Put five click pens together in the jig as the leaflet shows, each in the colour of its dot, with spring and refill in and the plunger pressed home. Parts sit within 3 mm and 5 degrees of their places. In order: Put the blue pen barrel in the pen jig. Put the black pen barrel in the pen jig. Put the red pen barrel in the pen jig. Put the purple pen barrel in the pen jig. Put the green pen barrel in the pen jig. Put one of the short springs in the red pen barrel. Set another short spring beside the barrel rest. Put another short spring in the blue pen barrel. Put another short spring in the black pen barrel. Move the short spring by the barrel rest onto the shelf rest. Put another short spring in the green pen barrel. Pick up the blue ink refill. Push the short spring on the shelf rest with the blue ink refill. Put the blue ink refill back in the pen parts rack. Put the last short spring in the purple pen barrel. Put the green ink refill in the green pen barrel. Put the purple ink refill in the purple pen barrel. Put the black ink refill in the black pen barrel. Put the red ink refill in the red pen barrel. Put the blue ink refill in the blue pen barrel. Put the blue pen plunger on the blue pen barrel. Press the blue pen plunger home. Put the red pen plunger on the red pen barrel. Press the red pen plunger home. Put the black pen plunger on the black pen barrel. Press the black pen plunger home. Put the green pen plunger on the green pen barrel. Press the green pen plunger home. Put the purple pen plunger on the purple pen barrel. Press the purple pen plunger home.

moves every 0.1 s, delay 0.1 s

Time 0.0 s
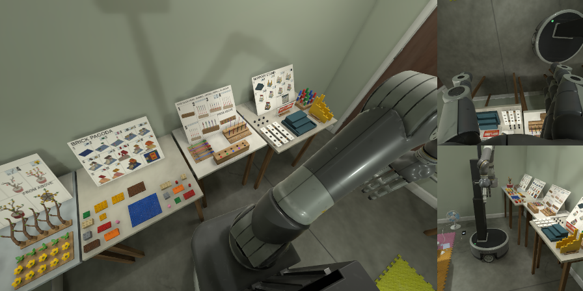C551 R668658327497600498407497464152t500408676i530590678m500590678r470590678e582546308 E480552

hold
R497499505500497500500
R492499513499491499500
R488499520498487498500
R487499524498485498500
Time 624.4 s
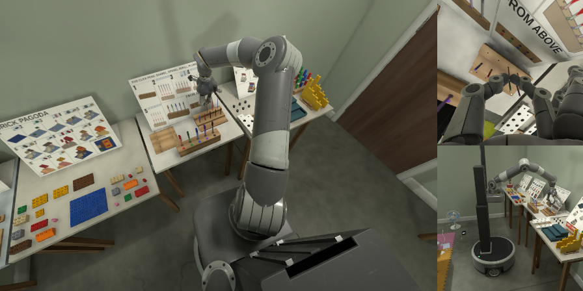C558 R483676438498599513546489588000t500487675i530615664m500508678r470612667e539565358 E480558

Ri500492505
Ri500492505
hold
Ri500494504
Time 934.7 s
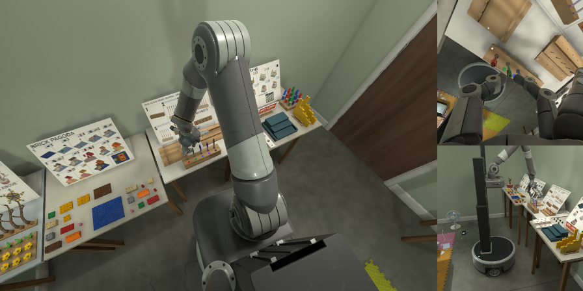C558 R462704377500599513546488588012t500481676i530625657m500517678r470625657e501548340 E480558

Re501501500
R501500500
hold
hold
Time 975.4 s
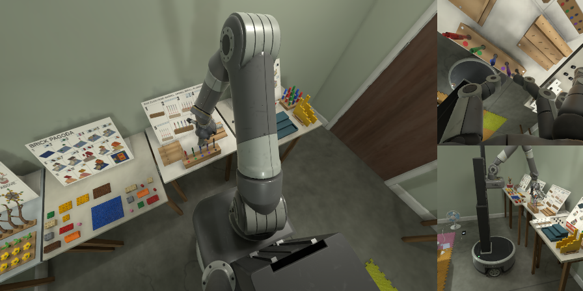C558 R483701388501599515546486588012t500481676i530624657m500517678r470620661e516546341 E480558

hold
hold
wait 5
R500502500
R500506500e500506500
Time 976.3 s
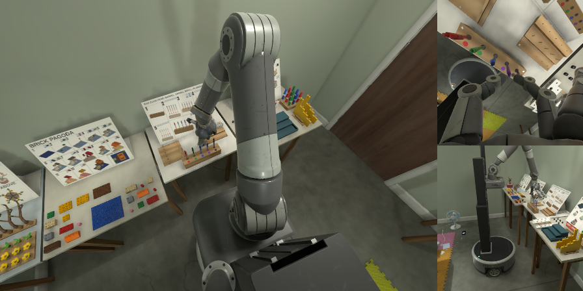C558 R483701388501599515546486588012t500481676i530624657m500517678r470625657e516546341 E480558

R500510500e500510499
R500508500e501509498
Re501503499
hold
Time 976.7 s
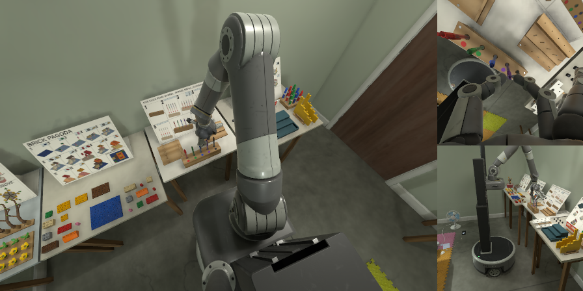C558 R483700388501599515546486588012t500481676i530624657m500517678r470625657e516545341 E480558

hold
hold
hold
Rt500505500m500495500
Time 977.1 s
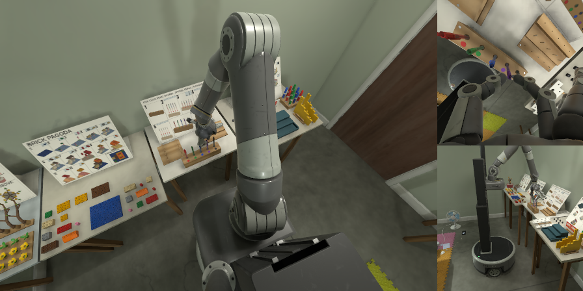C558 R483700388501599515546486588012t500481676i530624657m500517678r470625657e516545341 E480558

hold
Rt500505500m500495500
Rt500505500m500494500
Rt500505500m500494500
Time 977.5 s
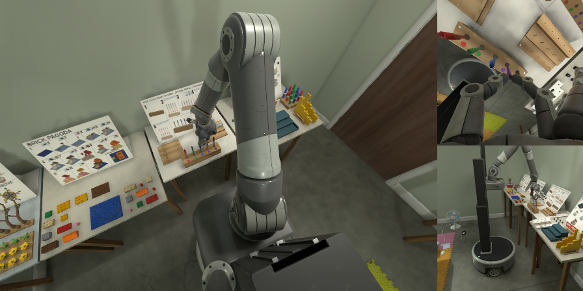C558 R483700388501599515546486588004t500485676i530624657m500513678r470625657e516546341 E480558

Rt500502499i500500501m500496498
Rt500504498i500495504m500492496r500497503
Rt500505497i500493506m500491495r500493506
Rt500507497i500490509m500490496r500492506
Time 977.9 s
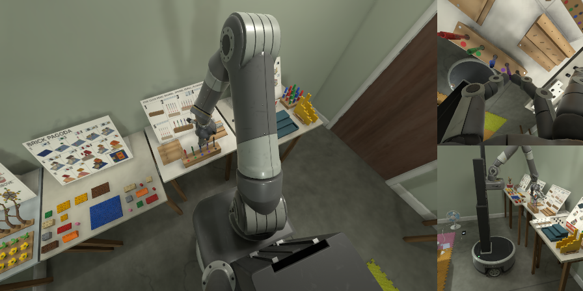C558 R483700388501599515546486588001t500486676i530621660m500511678r470623658e516545341 E480558

Ri500493506r500492506
Ri500494504r500492506
Rr500492505
Ri500497502r500492505
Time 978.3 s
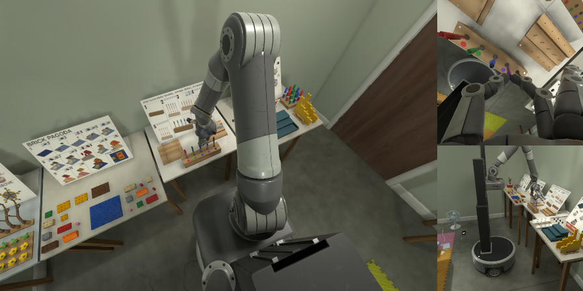C558 R483700388501599515546486588000t500487676i530609669m500511678r470613666e516546341 E480558

Rr500492505
Rr500492505
Ri500503498r500492505
Rr500493504
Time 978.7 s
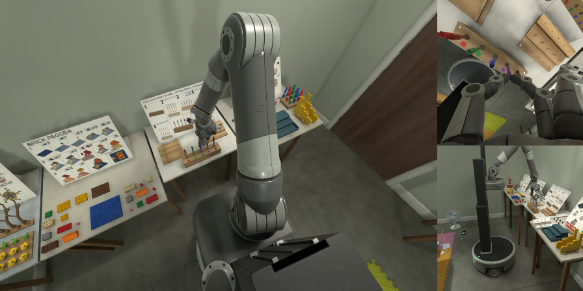C558 R483700388501599515546486588000t500487676i530606672m500511678r470603672e516546341 E480558

hold
hold
R500499500
R500496500e500496500
R500493500e499493500
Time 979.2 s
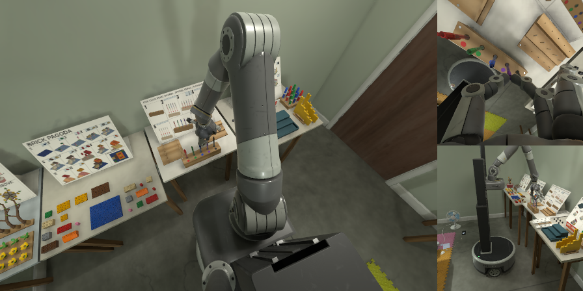C558 R483700388501599515546486588000t500487676i530606672m500511678r470598675e516545341 E480558

R500495500e499494500
Re500498500
hold
hold
